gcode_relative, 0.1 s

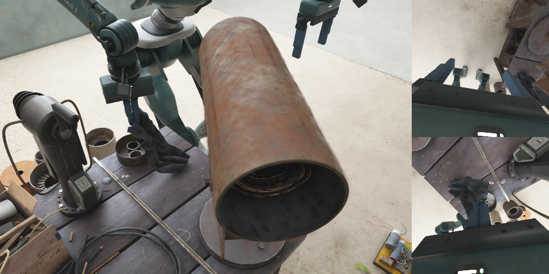R 352 -444 187, 1 0 -100, -34 -94 0, 2. L 547 -11 314, 0 0 -100, 0 -100 0, 110. Camera 920 -744 668, -54 53 -66, 69 73 2

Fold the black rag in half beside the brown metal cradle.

T1 G91 G1 X-3.2 Y0.7 Z3.1 A0.0 B0.3 C2.6 S0.2
